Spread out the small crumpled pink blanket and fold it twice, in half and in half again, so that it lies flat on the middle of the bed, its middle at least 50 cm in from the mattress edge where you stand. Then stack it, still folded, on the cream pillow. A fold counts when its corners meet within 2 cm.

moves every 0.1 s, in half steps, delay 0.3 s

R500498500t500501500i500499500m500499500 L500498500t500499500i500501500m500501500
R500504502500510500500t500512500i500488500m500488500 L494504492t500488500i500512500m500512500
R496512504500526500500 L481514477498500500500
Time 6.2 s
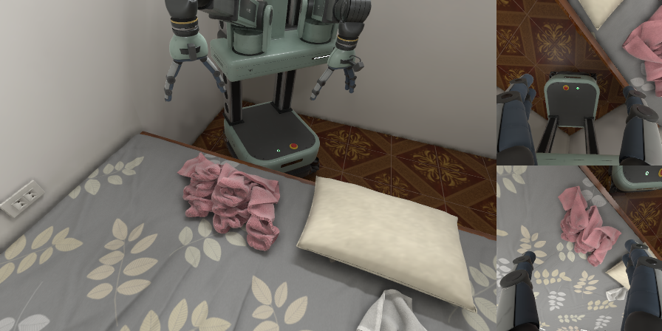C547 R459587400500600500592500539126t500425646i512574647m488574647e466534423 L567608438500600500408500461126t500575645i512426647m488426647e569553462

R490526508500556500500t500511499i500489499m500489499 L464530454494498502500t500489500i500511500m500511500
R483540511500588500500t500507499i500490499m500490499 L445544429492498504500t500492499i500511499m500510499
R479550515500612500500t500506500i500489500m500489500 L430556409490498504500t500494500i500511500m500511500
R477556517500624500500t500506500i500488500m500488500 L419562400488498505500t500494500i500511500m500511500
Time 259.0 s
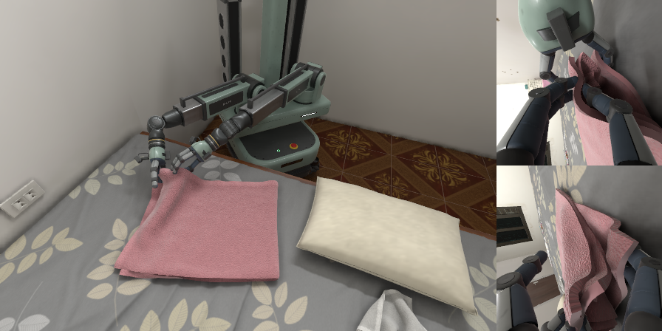C547 R416676387516547413492588546095t500443645i512556647m488556646e425649457 L431668400424535445528594520001t500509646i512493648m488488647e493648453

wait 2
L500498494
R502498502 L495498488
R502498504 L491502480
R502498506 L489508479
R500498506 L489518479
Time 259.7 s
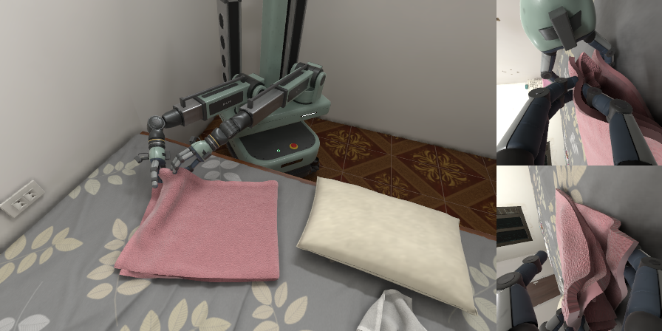C547 R416676387516547413492588546095t500443645i512556647m488556646e425649457 L431667399424534445528594520001t500509646i512493648m488488647e493647453

R500498506 L489526483
R500498506 L491532488
R502496506 L496532494
L498528498
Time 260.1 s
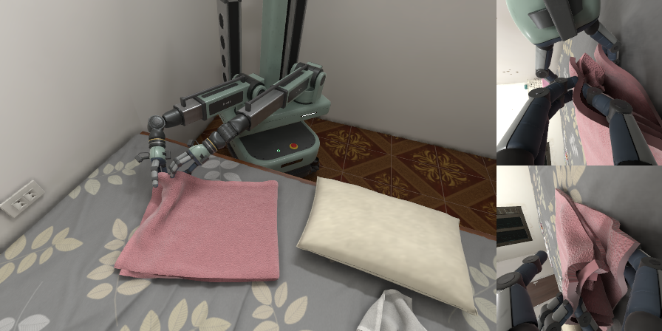C547 R416676388515547413492588546095t500443645i512556647m488556646e425649458 L429669396424535445528594520001t500509646i512493648m488488647e491648450

L500526500
R500498502 L500522500
L500516500
L500508500
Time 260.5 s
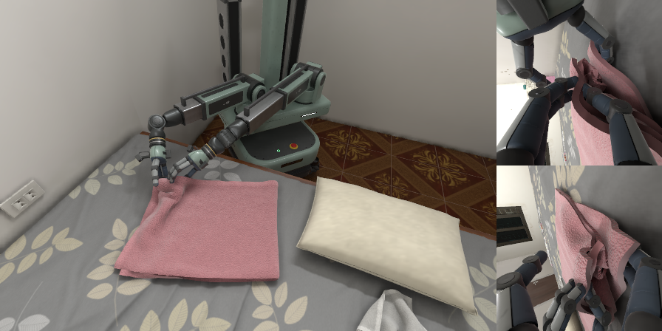C547 R416676389516547413492588546095t500443645i512556647m488556646e425649459 L428675395424534445528594520001t500508646i512493648m488488647e490653448

hold
hold
L502498500
hold
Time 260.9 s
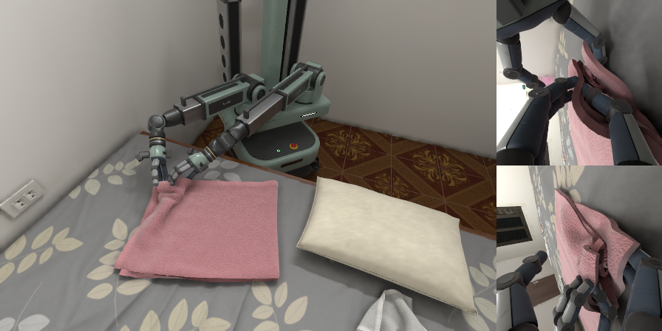C547 R416676389516547413492588546095t500443645i512556647m488556646e425649459 L428678395424534445528594520001t500508646i512493648m488488647e490656448

hold
R500498500 L500486504
R498498500 L498474508
R494498500 L495466516
R494496500 L493464520
R492496500 L487472527
R492496500 L485482529
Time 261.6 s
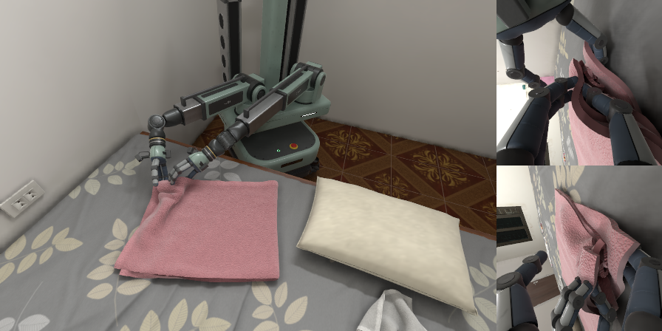C547 R416676389516547413492588546095t500443645i512556647m488556646e425649459 L428676396424535445528594520001t500508646i512493648m488488647e489654449

R492498500 L481496529
L479506525
R498498500 L479516519
L481522511
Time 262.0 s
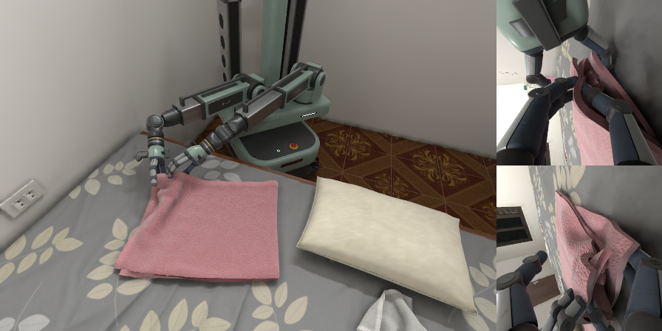C547 R414676389516547413492588546095t500443645i512556647m488556646e423649459 L426672400424535445528594520001t500509646i512493648m488488647e488651452

L484526507
L488524505
L494518502
L498512500
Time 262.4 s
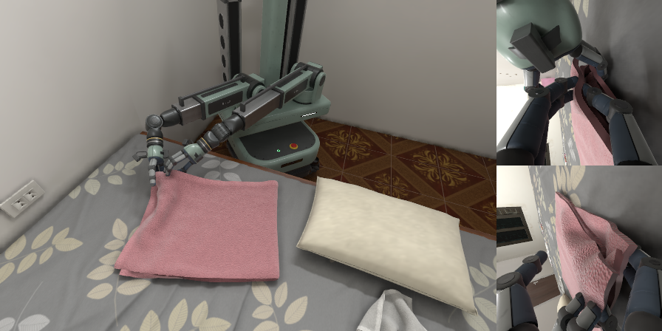C547 R414676389516547413492588546095t500443645i512556647m488556646e423649459 L422674403424534445528594520001t500509646i512493648m488489647e485653455

L500506500
hold
hold
Rm500501500
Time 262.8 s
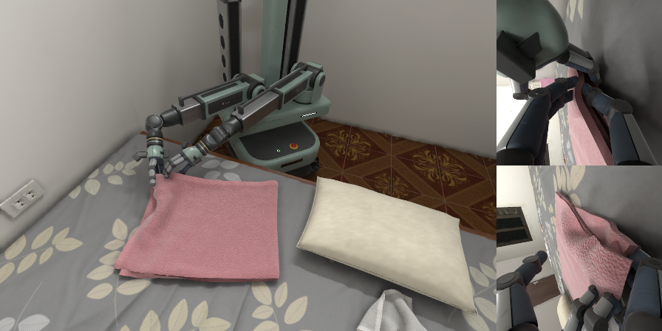C547 R414676389516547413492588546095t500443645i512556647m488556646e423649459 L420678403424534445528594520001t500509646i512493648m488488647e484657456

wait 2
R502498500 L500496500t500472484i500522488m500521490
R504500498m500499500 L500494498t500485491i500511493m500512494
R504496496 L498492498t500501498i500498498m500501499
R502490496 L498490498t500505499i500495499m500499500
R502484496 L498490500t500510500i500491499m500495500
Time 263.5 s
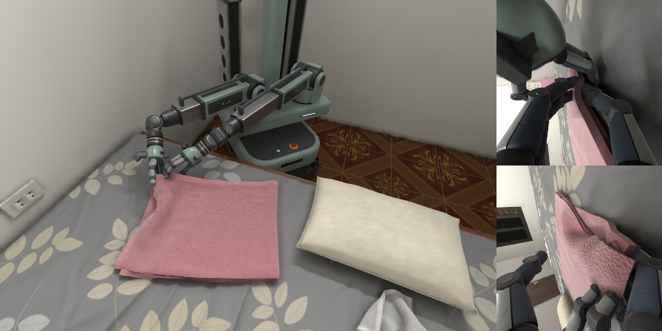C547 R414676389516547413492588546096t500443645i512556647m488557646e423649459 L420679403424534445528594520001t500509646i512493648m488488647e484657456

R502482496 L500490500t500508500i500492500
R502482496 L500492502t500510500i500491500m500492500
R502484496 L502492504t500505500
R502484498 L502492508t500504500i500495500m500495500
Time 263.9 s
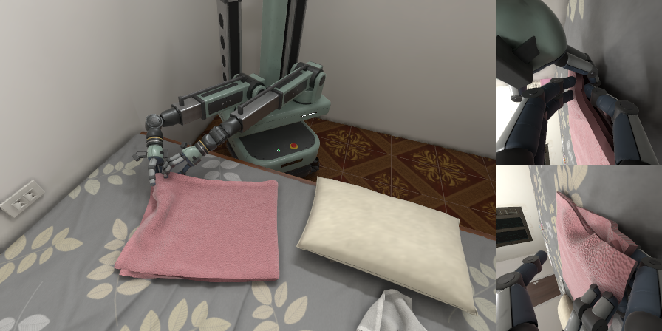C547 R414675388515547413492588546096t500443645i512556647m488556646e423648458 L420677403424535445528594520013t500516646i512486646m488486647e483656455

R502482498 L504492510t500504500i500495500m500494500
R502482496 L511494512500498500500i500496500
R502484496t500501500m500499500 L515494513t500505500i500495500m500495500
R504486496i500499500 L519496517502498498500i500496500m500496500
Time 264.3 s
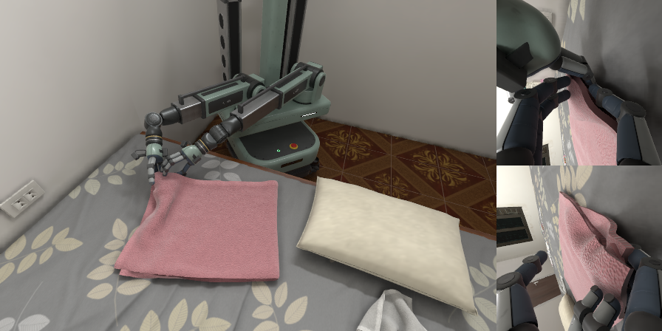C547 R414672388515547413492588546096t500443645i512556647m488556646e423645458 L420676404424534445528594520028t500523646i512478647m488478647e483655457

R504488498 L521496517502496498500t500505500i500495500m500495500
R504490498t500504500i500497500m500496500 L523498513504496496500i500495500m500496500
R504492500t500502500m500497500 L522500509504494494500t500505500i500495500m500495500
R504492498t500503500m500497500 L524502505506492494500t500504500i500495500m500495500
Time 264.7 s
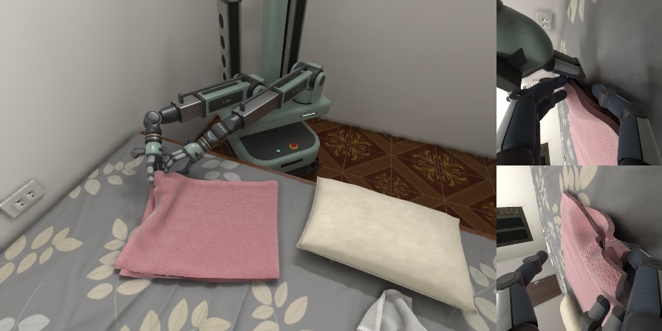C547 R414670387516547413492588546095t500444645i512555647m488556646e423644457 L423676407425536444529593521038t500528646i512473647m488473647e486654460

R504492498t500501500i500498500m500498500 L524502503506492494500t500505500i500495500m500495500
R504490498t500502500i500497500m500496500 L524502503508492494500t500505500i500495500m500495500
R504492500t500501500i500498500m500498500 L524502501506492492500t500505500i500495500m500495500
R504494500t500502500i500497500m500496500 L520502497506492492500t500505500i500495500m500495500
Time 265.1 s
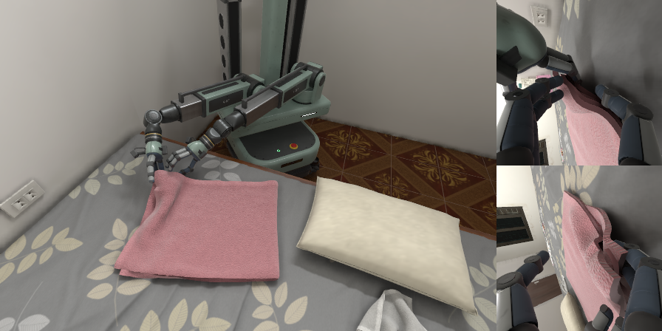C547 R415669387516547413492588546089t500447645i512553647m488554646e424643457 L427677408429540442531592525049t500533646i512468647m488468647e487652462

Rt500501500i500499500m500498500 L516502491506492492500t500505500i500495500m500495500
R502498500t500502500i500497500m500496500 L511504487508492494500t500505500i500495500m500495500
R500500502t500501500i500499500m500499500 L509506486508492494500t500505500i500495500m500495500
Rt500502500i500497500m500496500 L509506484508492494500t500504500i500495500m500495500
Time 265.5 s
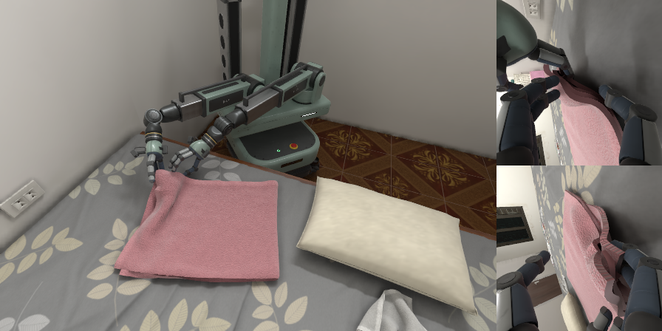C547 R415668387516547413492588546085t500448645i512550647m488551646e424642457 L430677408433545441534589530060t500539646i512462647m488462647e488650463

R500500502t500499500i500499500m500499500 L507506484506492492500t500505500i500494500m500494500
Rt500503500i500497500m500496500 L503504484504494494500t500504500
Rt500499500i500499500m500499500 L497502486504496496500t500505500i500495500m500495500
R500500502t500504500i500496500m500496500 L493500486504496498500i500497500
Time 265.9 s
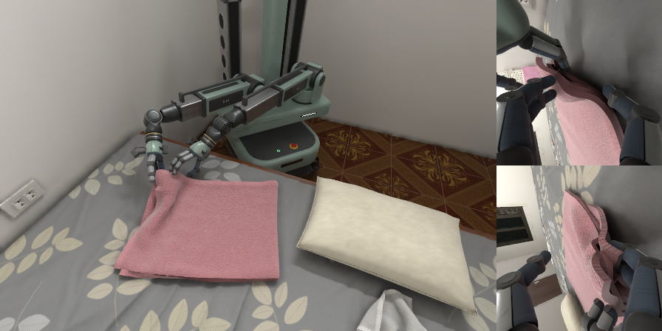C547 R415669387516547413492588546082t500450645i512549647m488549646e424642457 L432679405437550440535587535069t500544646i512457647m488457647e487649461

Rt500501500i500501500m500500501 L493500486
Rt500501500i500501500 L496498490
R502498500m500501500
hold
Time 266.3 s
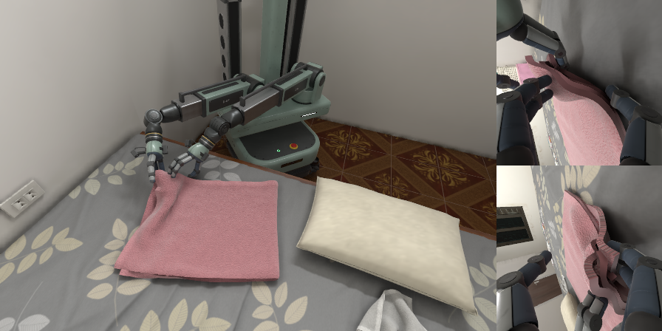C547 R415669387515547413492588546078t500452645i512546647m488547646e424643457 L431680403441553439537585538079t500549646i512452647m488452647e484648458

hold
hold
R502494500t500494500i500506500m500506500 L496492500496498502500t500506500i500494500m500494500
R502492498t500492500i500508500m500507500 L492486502492496506500t500508500i500493500m500493500
R502490498 L490482504490496510500
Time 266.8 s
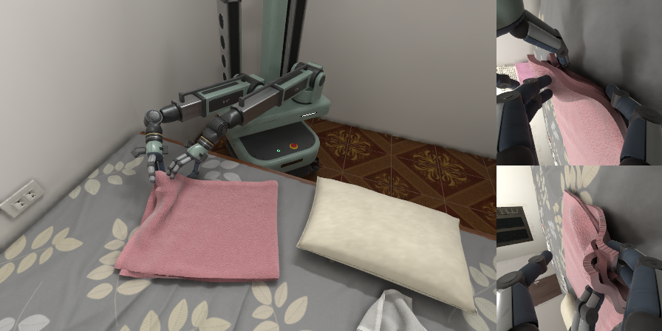C547 R415669387516547413492588546080t500451645i512548647m488548646e424643457 L431680402441553439537585538080t500549646i512452647m488452647e484648458

R502490496 L490482504488496511500t500505500
R502490496 L490484504488496511500
Rm500501500 L490484502490498508500t500500499i500499500
R500494498 L488488497492498506500
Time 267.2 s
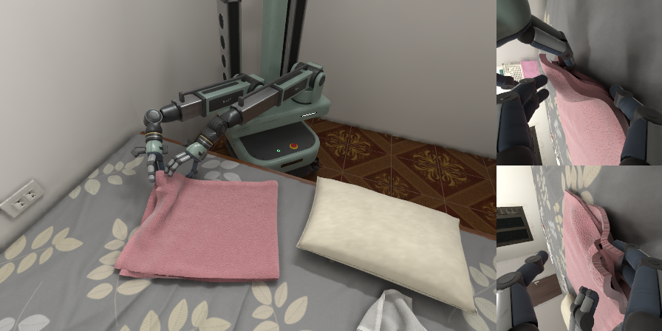C547 R415668387516547413492588546094t500444646i512555647m488555646e424642457 L429677402440547435532588535093t500556646i512446647m488446647e483649460

L483492487496500504500t500499500
L481496481498500504500
L481498477498500502500
L485498475498500502500
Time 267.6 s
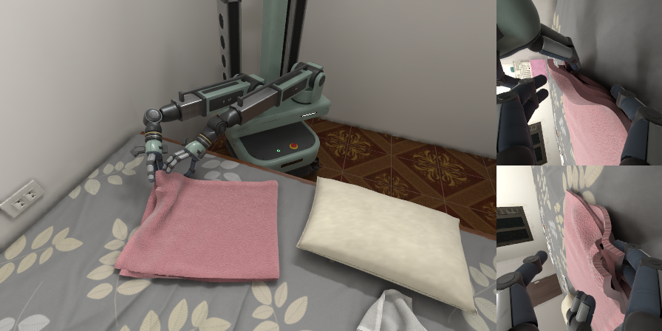C547 R415667386516547413492588546095t500444645i512555647m488556646e424641457 L427675402439542433528591531094t500556645i512445647m488445647e482650461

L489496473498500502500
L493494472498500502500
L493494472
L493496472498500502500
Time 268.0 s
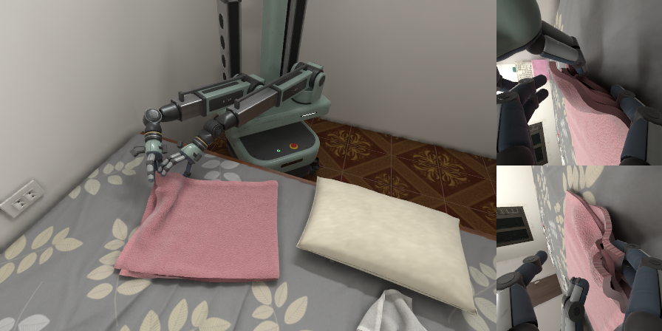C547 R415667386516547413492588546095t500443645i512555647m488556646e424641457 L424675398439540432527591530094t500556646i512445647m488445647e479651458

L495496472498500502500
L501492480494500504500
L510488490492500506500
L516486495490500508500
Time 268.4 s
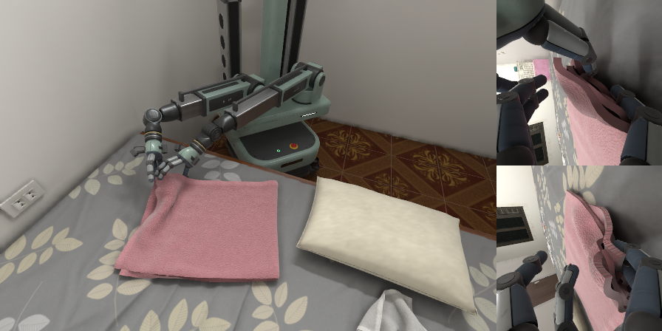C547 R415667386516547413492588546095t500443645i512555647m488556646e424641457 L422675393438539432526592529094t500556646i512445647m488445647e477651453

L518486497490500508500
L518486499490500510500
L516486499490500510500
L518488501490500508500
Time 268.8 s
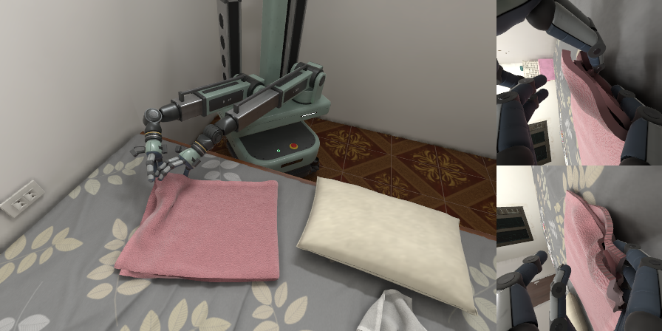C547 R415667386516547413492588546095t500443645i512555647m488556646e424641457 L424673391437533430522594524094t500556646i512445647m488445647e480652452

L518490501492500506500
L518492503492500506500
L516492503494500506500
L512494501494500504500
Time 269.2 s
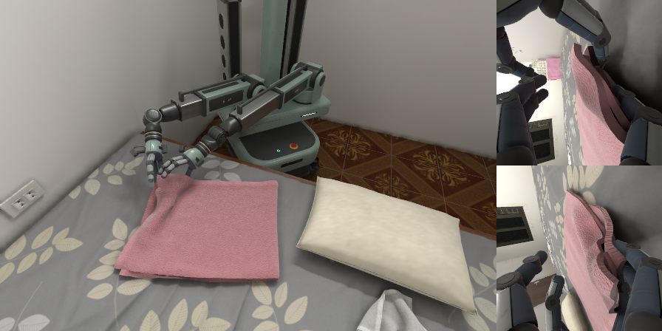C547 R415667386516547413492588546095t500443645i512555647m488556646e424641457 L427671391435526428518597519094t500556646i512445647m488445647e483655454

L508494500
hold
hold
Lt500500499
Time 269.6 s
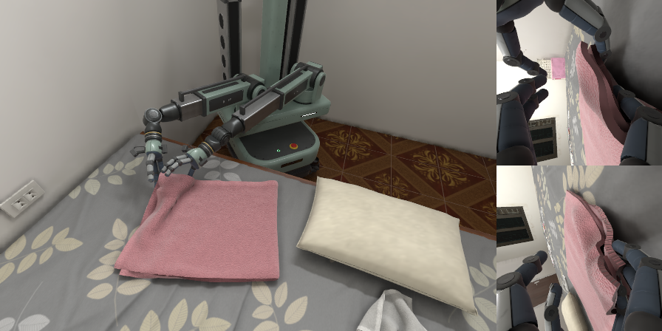C547 R415667386516547413492588546095t500443645i512555647m488556646e424641457 L429670391434522428515598516094t500556646i512445647m488445647e485656454

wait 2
R502500500 L500500502t500495500i500504500m500504500
L502502502502500500500
R504502502 L502506502i500505500
R504502502 L502506500t500497501i500505500m500504500
R504504502 L502506500502502498500i500505500m500504500
